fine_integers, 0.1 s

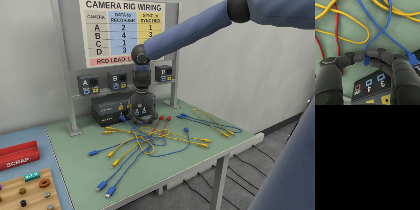R 905 -111 807, 14 -7 -99, 65 76 3, 7, tips 0 -18 159, 15 6 160, -15 15 159. Base. Camera 63 336 1296, 78 -50 -38, -53 -85 2
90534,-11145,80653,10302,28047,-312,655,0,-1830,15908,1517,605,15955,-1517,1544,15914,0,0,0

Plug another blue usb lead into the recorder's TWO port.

90351,-11188,81477,10305,28054,-310,0,0,-151,14871,1517,-695,15255,-1517,292,15305,-5,3,-1
